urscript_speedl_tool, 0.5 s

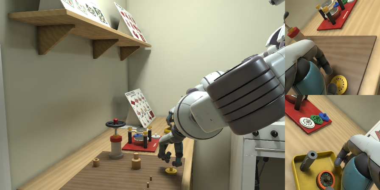R 234 410 1605, 0 100 0, -100 0 -4, 36, tips 23 20 140, 23 97 142, 9 55 93. L 115 414 958, -1 100 -1, 59 0 -81, 12, tips 24 -35 133, 26 -81 135, 9 -54 93. Base. Camera 457, 0 12 99, 100 1 0

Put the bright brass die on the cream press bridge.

speedl(in_tool([0.000, 0.000, 0.000, 0.00, 0.00, 0.00]), a=5) # right
rq_move(178) # right
set_thumb([0.000, 0.000, 0.000]) # right
set_index([0.000, 0.000, 0.000]) # right
set_middle([0.000, 0.000, 0.000]) # right
speedl(in_tool([-0.003, -0.001, 0.024, 0.01, 0.01, 0.00]), a=5) # left
rq_move(230) # left
set_thumb([0.000, 0.000, 0.000]) # left
set_index([0.000, 0.000, 0.000]) # left
set_middle([0.000, 0.000, 0.000]) # left
set_base([0.000, 0.000, 0.000])
